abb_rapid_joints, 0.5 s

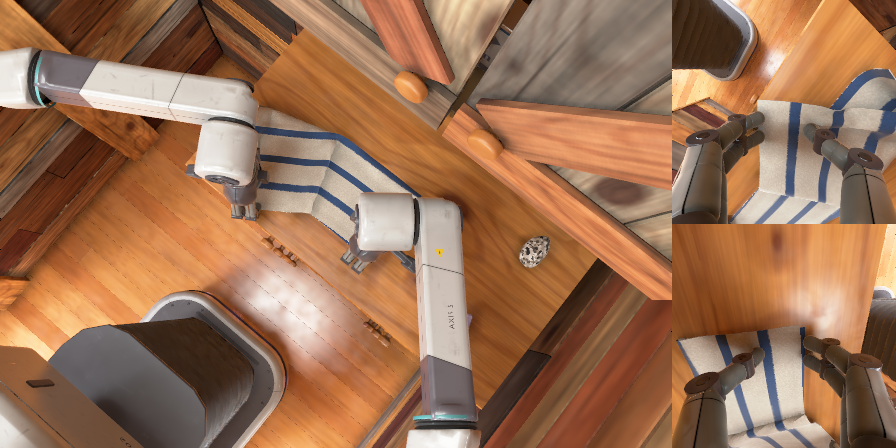R joints 125 32 -124 82 -64 76 39, 595 -160 24, -2 0 -100, -100 0 2, 42, tips 0 -30 145, 12 29 146, -12 29 147. L joints 111 28 -102 88 -79 85 91, 537 57 21, 0 0 -100, 84 54 0, 42, tips 0 30 145, 12 -29 146, -12 -29 146. Torso joints 230. Camera 485 -178 997, 10 9 -99, 64 -77 0
T_ROB_R: MoveAbsJ [124.8,32.4,-124.4,81.6,-63.8,76.1,38.9], vmax, fine, tool0;
T_ROB_R: g_MoveTo 42.0;
T_ROB_R: Set_thumb [0.0,-30.3,145.4];
T_ROB_R: Set_index [11.5,28.8,146.4];
T_ROB_R: Set_middle [-11.5,28.7,146.5];
T_ROB_L: MoveAbsJ [111.0,28.3,-101.7,88.3,-78.7,84.7,90.8], vmax, fine, tool0;
T_ROB_L: g_MoveTo 41.9;
T_ROB_L: Set_thumb [0.0,30.0,145.4];
T_ROB_L: Set_index [11.5,-29.0,146.4];
T_ROB_L: Set_middle [-11.5,-29.0,146.2];
Set_torso [230.2];

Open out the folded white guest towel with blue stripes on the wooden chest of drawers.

T_ROB_R: MoveAbsJ [124.5,32.5,-124.6,81.6,-64.2,75.6,38.9], vmax, fine, tool0;
T_ROB_R: g_MoveTo 42.7;
T_ROB_R: Set_thumb [0.0,-30.5,145.4];
T_ROB_R: Set_index [11.5,28.6,147.0];
T_ROB_R: Set_middle [-11.5,28.5,146.5];
T_ROB_L: MoveAbsJ [111.4,28.5,-103.0,88.3,-78.0,83.6,89.6], vmax, fine, tool0;
T_ROB_L: Set_thumb [0.0,29.9,145.4];
T_ROB_L: Set_index [11.5,-28.2,146.3];
T_ROB_L: Set_middle [-11.5,-29.0,147.1];
Set_torso [228.9];
